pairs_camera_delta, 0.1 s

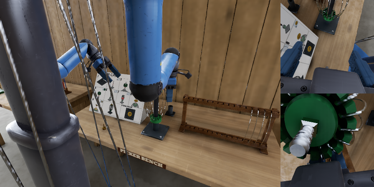R 152 27 810, 3 92 40, 7 -40 91, 16. L -145 -87 848, 66 75 9, -32 38 -87, 94. Base. Camera 1309, -3 -92 -40

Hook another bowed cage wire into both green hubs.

R: position x=+13 y=-5 z=-3 rotation rx=-0.1 ry=+0.0 rz=+0.0 grip=-5 | L: position x=+0 y=+0 z=+0
